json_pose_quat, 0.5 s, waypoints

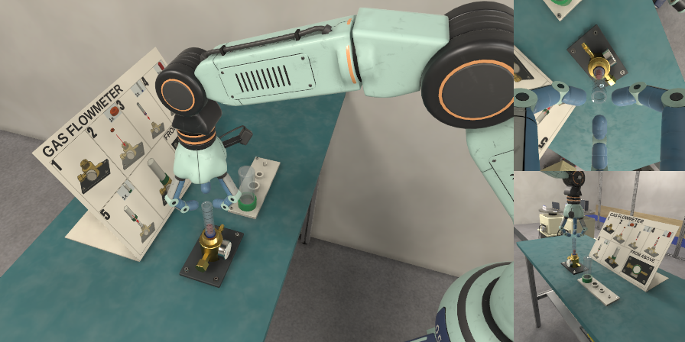R 518 -170 170, 0 0 -100, -7 100 0, 32, tips 0 -25 132, 21 12 132, -20 12 132. Camera 431 303 704, -1 -72 -69, -100 1 0
{"arm": {"position": [0.518, -0.170, 0.170], "rotation": [0.001, -0.034, 0.999, 0.002], "gripper": 0.032, "thumb": [0.000, -0.025, 0.132], "index": [0.021, 0.012, 0.132], "middle": [-0.020, 0.012, 0.132]}}

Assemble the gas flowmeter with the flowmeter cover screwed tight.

{"arm": {"position": [0.518, -0.169, 0.187], "gripper": 0.044, "thumb": [0.000, -0.030, 0.132], "index": [0.026, 0.015, 0.132], "middle": [-0.026, 0.015, 0.132]}}
